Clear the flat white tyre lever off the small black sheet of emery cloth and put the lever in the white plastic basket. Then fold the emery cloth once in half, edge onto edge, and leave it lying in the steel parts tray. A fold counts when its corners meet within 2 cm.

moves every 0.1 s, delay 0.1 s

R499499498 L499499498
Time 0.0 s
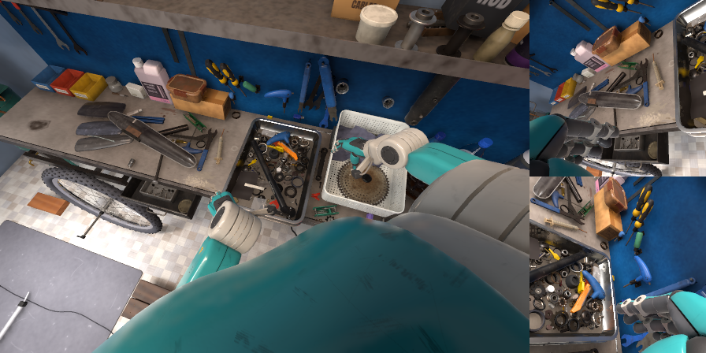C562 R550617323500600500453501588064t510492581i514569582m503570583r492570580l481569568e577558264 L482617291500600500547500412063t510508581i514431582m503430583r492430580l481431568e464584227

Rm500499500
Ri499500500m500487499r500493501l500499501
Rt500500499i497500499m500471490r500472496l501484505
Ri496500498m501463475r501460481l504464497
Rt500500498i497500498m501472471r502465465l505459479
Rr502483467l504473470
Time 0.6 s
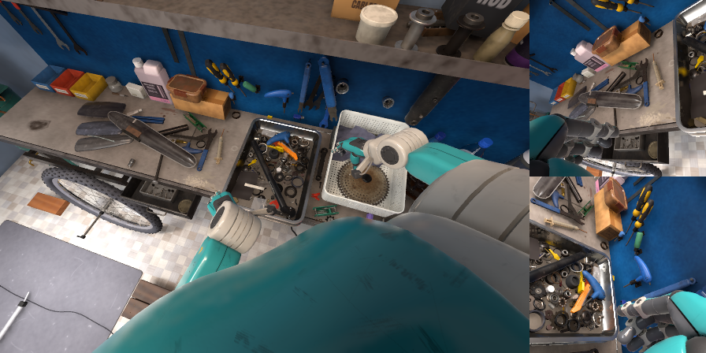C562 R550617323500600500453501588052t510493581i511568582m503542573r492544577l483552572e577558264 L482617291500600500547500412063t510508581i514431582m503430583r492430580l481431568e464584227

Rr501496481l501492475
Rm501499495l500500488
Rm501500496r500500498
R494499498500501500500t500504501i500496501l500500498 L495500498
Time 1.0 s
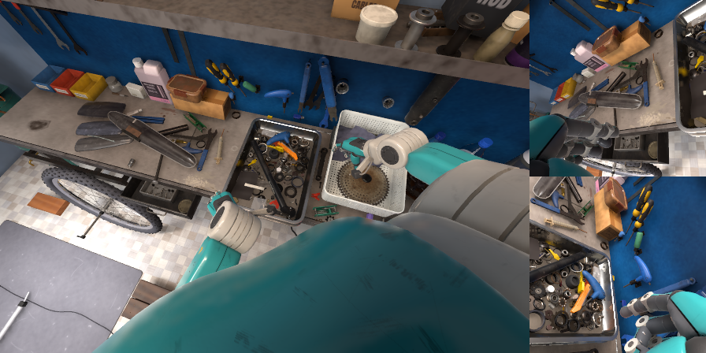C562 R550617323500600500453501588046t510493579i510569580m504529552r494526544l486526542e577558264 L482617291500600500547500412063t510508581i514431582m503430583r492430580l481431568e464584227

R486499499500504500500t500513502i500487502m500500498r500500498l500500498 L488500497
R474499500500508500500t500503498i500497498m499500500r499500500l500500499 L476499495
R462499501500511500500t501514501i501486501m500500499r500500499l500500499 L465499492
R454499502500514500500t500494498i500505497m500500501r500500501 L457500491
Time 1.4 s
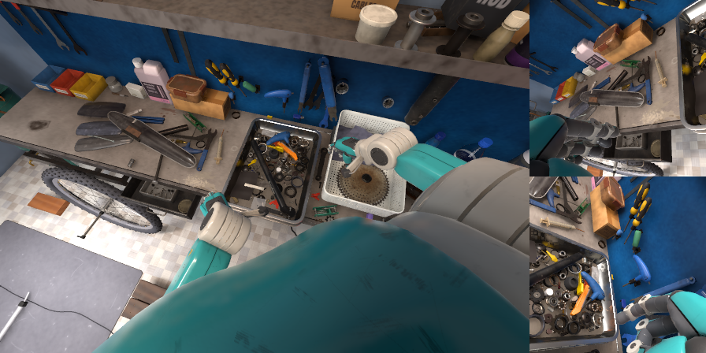C562 R544617323500600499458501591034t510501581i510560581m504529549r494526543l486526539e574563262 L477617290500600500547500412063t510508581i514431582m503430583r492430580l481431568e460584226

R450499503501516500500t500498495i500502495 L452500491
R448499504501516500500 L451499491
R448499504500516500500t500500495i500500495l500500501 L451499491
R449499503500516500500t500503496i500497496 L453499491e470489489
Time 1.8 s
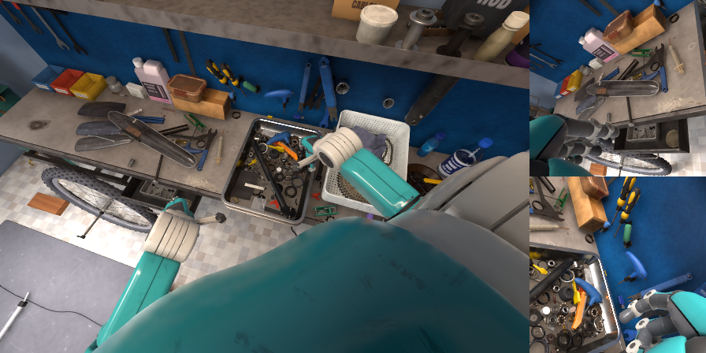C562 R524617325500600500480500598037t510499576i510562577m504529549r494526544l486526539e558577263 L458617288500600500547500412063t510508581i514431582m503430583r492430580l481431568e449583220

R449499503500516500500t500505497i500496497 L456500491e472487491
R449499503500516500500i500496498e450504514 L464500492
R449499503501515500500t500505499i500496500e456496520 L475499494
R451499503501515500500t500505500i500495500e460490524 L486499497
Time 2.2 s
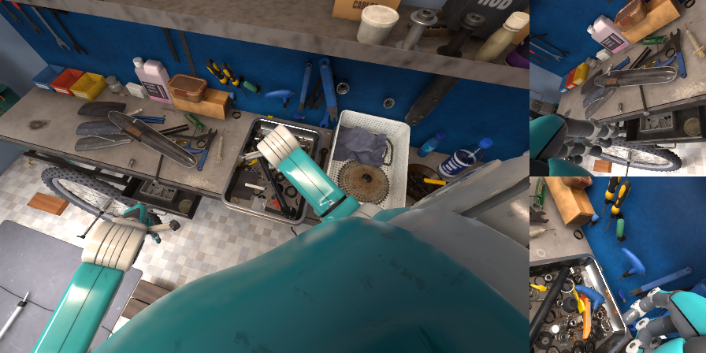C562 R502617328500600499504501600030t510503572i510558573m504529550r494526544l486526540e536583268 L440617285500600500547500412063t510508581i514431582m503430583r492430580l481431568e438578216

R454499503500515500500t500505500i500495500e460484526
R464499503500512500500t500504500i500495500e464483520
R475498502501509501500t500503500i500496500e471486512
R486499500500505501500t500502500i500497500
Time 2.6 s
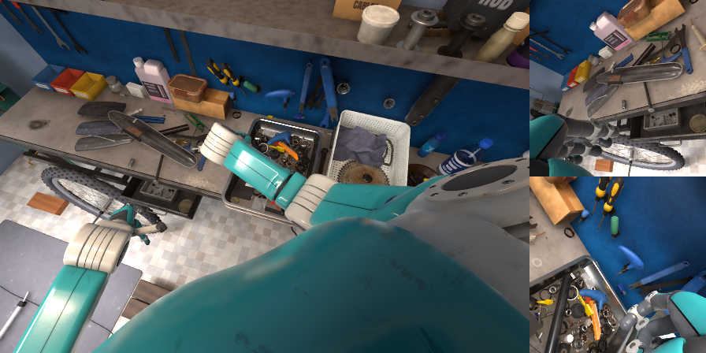C562 R483617330501600500524500597022t510509572i510552573m504529550r494526544l486526540e520577277 L436617284500600500547500412063t510508581i514431582m503430583r492430580l481431568e437576215

R496499499t500502500 L502499498
R501499499500500500500t500503499i501494498m500500499l501500499
Rt501514496i503484493m500500498r500500498l501500498
Rt500501500i500501500m500500499r500501500l501500500
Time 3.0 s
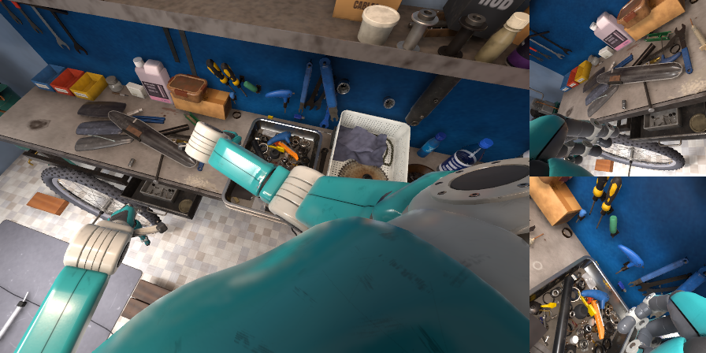C562 R479617330500600500529500596016t510512572i511547572m504529549r494526544l486526539e516575279 L436617284500600500547500412063t510508581i514431582m503430583r492430580l481431568e437576215

Rr500500501
Rm500500501r500500501l500500501
R503499498i499504501 L502499499
R504499498 L503499499
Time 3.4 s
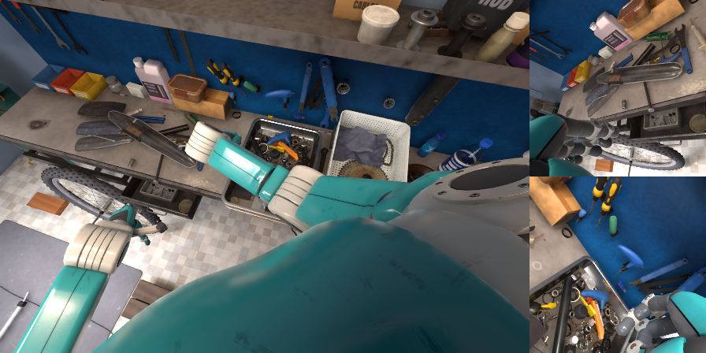C562 R479617330500600500529500596015t510514572i511549572m504529548r494527544l486526539e515575279 L436617284500600500547500412063t510508581i514431582m503430583r492430580l481431568e437576215

hold
hold
hold
L501500499
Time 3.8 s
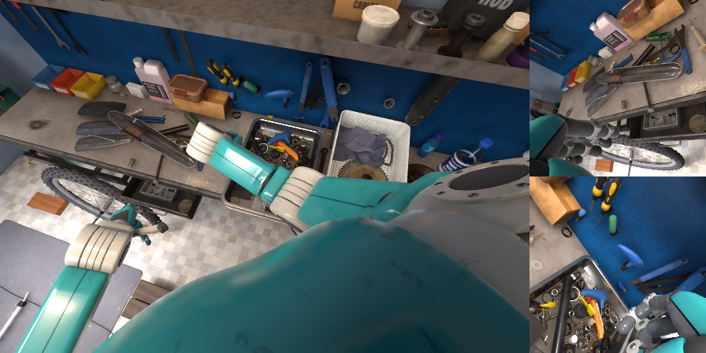C562 R479617330500600500529500596017t510512572i510550573m504529549r494526544l486526539e516576279 L436617284500600500547500412063t510508581i514431582m503430583r492430580l481431568e437577215

R501502499e497502500 L501502499e502504501
R501507499e496507498 L501507499e504510501
R502512499e496513498 L501512499e504516501
R502517499e496518498 L502517499e504521501
